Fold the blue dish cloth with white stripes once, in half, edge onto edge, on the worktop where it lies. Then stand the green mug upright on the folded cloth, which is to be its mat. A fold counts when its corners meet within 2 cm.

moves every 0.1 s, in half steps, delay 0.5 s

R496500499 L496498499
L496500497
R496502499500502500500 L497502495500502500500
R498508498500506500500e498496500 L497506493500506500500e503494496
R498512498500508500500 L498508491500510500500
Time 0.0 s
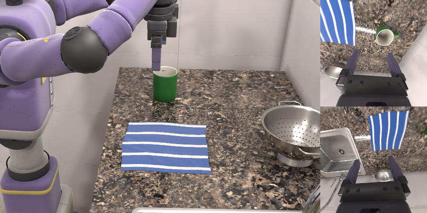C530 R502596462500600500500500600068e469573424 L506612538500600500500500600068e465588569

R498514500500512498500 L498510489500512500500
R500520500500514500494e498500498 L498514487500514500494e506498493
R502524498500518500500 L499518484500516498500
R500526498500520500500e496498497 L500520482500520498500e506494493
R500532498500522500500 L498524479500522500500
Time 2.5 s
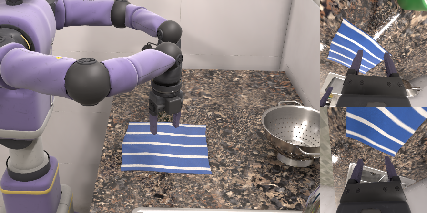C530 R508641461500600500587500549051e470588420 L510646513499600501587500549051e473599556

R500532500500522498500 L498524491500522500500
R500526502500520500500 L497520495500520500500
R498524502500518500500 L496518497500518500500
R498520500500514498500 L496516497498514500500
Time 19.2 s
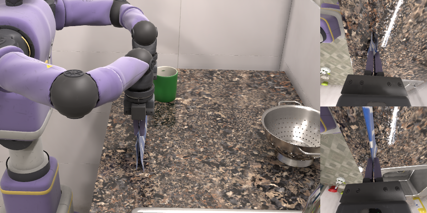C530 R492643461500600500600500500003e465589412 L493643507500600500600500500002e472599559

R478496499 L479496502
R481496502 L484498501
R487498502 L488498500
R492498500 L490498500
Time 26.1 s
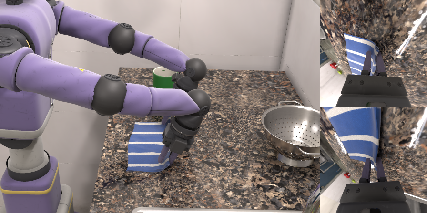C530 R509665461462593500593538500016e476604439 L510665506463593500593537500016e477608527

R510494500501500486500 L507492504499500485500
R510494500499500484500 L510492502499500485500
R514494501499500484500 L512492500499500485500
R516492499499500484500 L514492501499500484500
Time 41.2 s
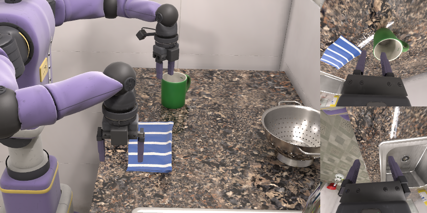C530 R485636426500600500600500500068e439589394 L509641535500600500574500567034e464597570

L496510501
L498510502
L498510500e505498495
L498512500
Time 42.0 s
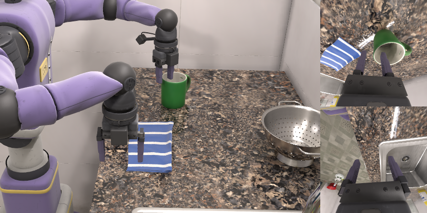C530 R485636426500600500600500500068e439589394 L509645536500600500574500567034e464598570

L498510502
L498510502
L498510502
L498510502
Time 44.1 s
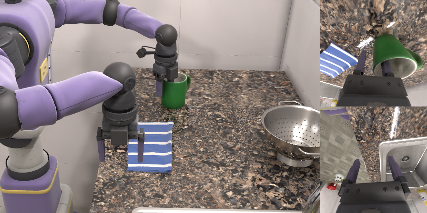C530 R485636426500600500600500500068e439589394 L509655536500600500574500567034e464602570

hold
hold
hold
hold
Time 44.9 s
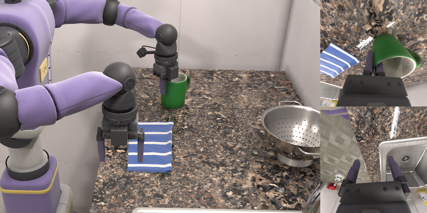C530 R485636426500600500600500500068e439589394 L509655536501600500575499567006e464602570

L496494501
L498492502
L498490500
hold
L498494500
L498492502
L498492502
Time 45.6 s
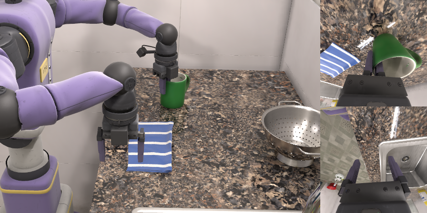C530 R485636426500600500600500500068e439589394 L509655536500600500575501567006e464602570

L498492502
hold
hold
hold
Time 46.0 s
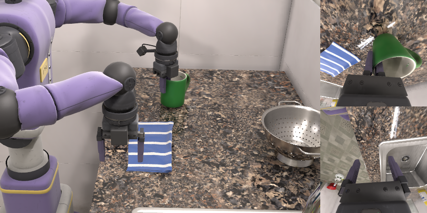C530 R485636426500600500600500500068e438589394 L509653536500600500574501567006e464601570

L496496499502500498500
L496494497
L495492495
L495492493
L496490491
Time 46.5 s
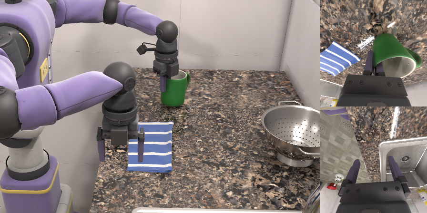C530 R485636426500600500600500500068e438589394 L509653536500600500574501567006e464601570

L494488489
L493488486
L493490484
L493492484
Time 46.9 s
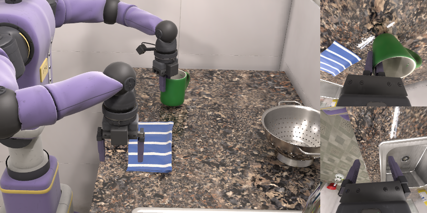C530 R485636426500600500600500500068e438589394 L509652535500600500575500567006e464601570

L491494484
L491496484
L491496482
L491496484
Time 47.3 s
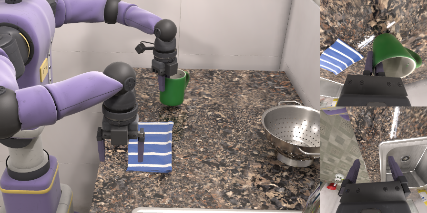C530 R485636426500600500600500500068e438589394 L508650531500600500574500567006e465600569

L493498486
L494498489
L494498489
L495498493
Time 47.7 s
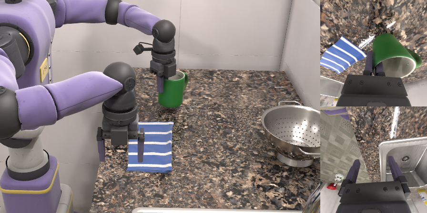C530 R485636426500600500600500500068e438589394 L507650528500600500575500567006e466600568

L496498497
L496496499
hold
hold
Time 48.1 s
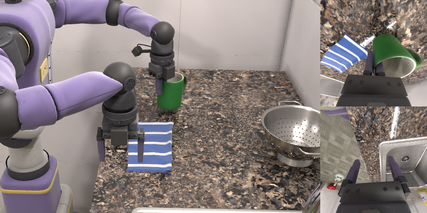C530 R485636426500600500600500500068e438589394 L506650525500600500574500567006e467601566

hold
L500498502498500498500
L500500500
L498500498
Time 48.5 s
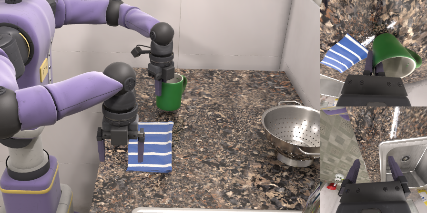C530 R485636426500600500600500500068e438589394 L505650524500600500575500567006e467601565

L497498495
L495496493
L493496493
L494496491
L494498489
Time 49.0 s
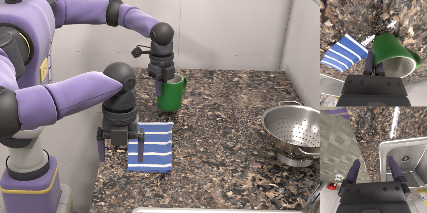C530 R485636426500600500600500500068e438589394 L506650523501600499575500567006e467601566

L493498486
L493496486
L493496486
L491496484
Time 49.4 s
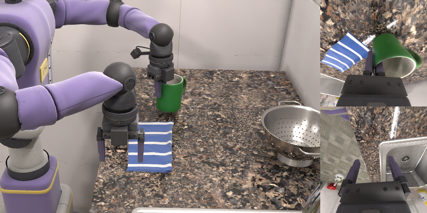C530 R485636426500600500600500500068e438589394 L505650522501600500575500567006e468601565

L491496482
L491496482
L490498482
L490498482e509496486
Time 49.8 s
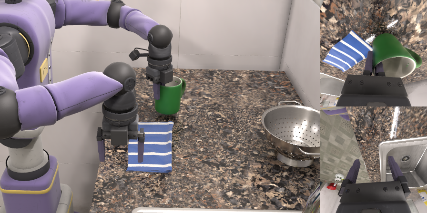C530 R485636426500600500600500500068e438589394 L504650518501600500574500567006e469602563

L490496480
L490496478
L490496478
L488496477
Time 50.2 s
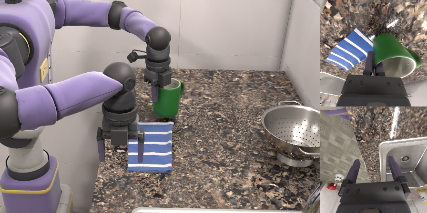C530 R485636426500600500600500500068e438589394 L503650514501600500575500567006e470602561

L488496477
L488496477
L490496478
L490498478
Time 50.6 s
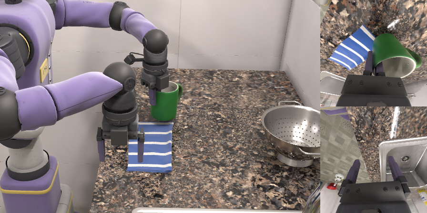C530 R485636426500600500600500500068e438589394 L501650509501600500574500567006e472602558

L490498478
L489496475
L489496475
L488496477
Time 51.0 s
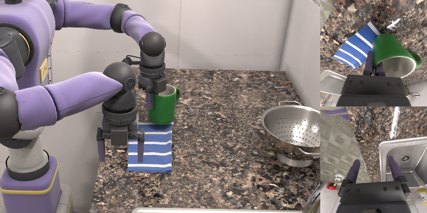C530 R485636426500600500600500500068e439589394 L500650503501600500575500567006e473602554

L488496477
L490496478
L490498478
L488498479
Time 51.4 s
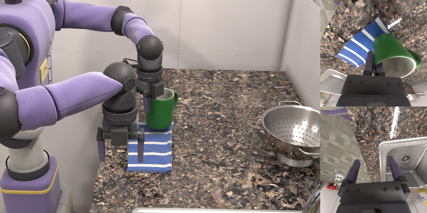C530 R485636426500600500600500500068e439589394 L498650497501600500574500567006e475602550

L490498482
L491498482
L491498482
L491500482
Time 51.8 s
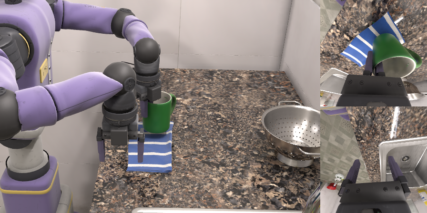C530 R485636426500600500600500500068e439589394 L496649492501600500574500567006e476603546

L491500482
L491500484
L491502486
L492502488
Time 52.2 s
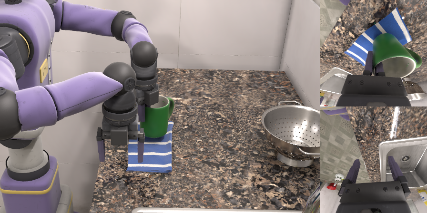C530 R485636426500600500600500500068e439589394 L494650487500600500575500567006e477603541

L494500489
L494500489
L496502491
L495500493
